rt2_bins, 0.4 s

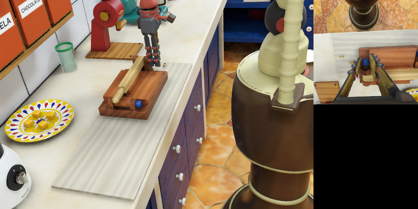R 476 108 119, 0 0 -100, -20 98 0, 30. Camera -206 1177 800, 45 -68 -58, -87 -48 -11

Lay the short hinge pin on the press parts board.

0 130 128 128 128 128 128 197
